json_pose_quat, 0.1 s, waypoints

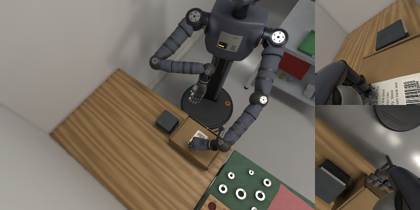R 423 -100 205, 89 -19 -41, -40 9 -91, 90, tips 15 -6 125, 21 99 126, 4 99 126, -13 100 121, -28 100 105. L 653 14 99, 2 -22 -97, -12 97 -22, 0, tips 15 -44 123, 21 -51 126, 5 -49 125, -12 -51 122, -28 -58 109. Base. Camera 1051 4 1386, -39 -21 -89, -39 92 -5
{"right": {"position": [0.423, -0.100, 0.205], "rotation": [0.344, -0.527, 0.652, -0.423], "gripper": 0.090, "thumb": [0.015, -0.006, 0.125], "index": [0.021, 0.099, 0.126], "middle": [0.004, 0.099, 0.126], "ring": [-0.013, 0.100, 0.121], "little": [-0.028, 0.100, 0.105]}, "left": {"position": [0.653, 0.014, 0.099], "rotation": [0.006, -0.060, 0.992, -0.113], "gripper": 0.000, "thumb": [0.015, -0.044, 0.123], "index": [0.021, -0.051, 0.126], "middle": [0.005, -0.049, 0.125], "ring": [-0.012, -0.051, 0.122], "little": [-0.028, -0.058, 0.109]}, "base": [0.000, 0.000, 0.000]}

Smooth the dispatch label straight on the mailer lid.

{"right": {"position": [0.412, -0.127, 0.212], "rotation": [0.339, -0.526, 0.655, -0.424], "thumb": [0.015, -0.006, 0.124], "little": [-0.027, 0.099, 0.106]}, "left": {"position": [0.654, 0.014, 0.097], "rotation": [0.005, -0.060, 0.992, -0.112], "gripper": 0.001, "thumb": [0.017, -0.057, 0.118], "index": [0.020, -0.041, 0.122], "middle": [0.004, -0.047, 0.124], "ring": [-0.013, -0.051, 0.122], "little": [-0.028, -0.057, 0.109]}}
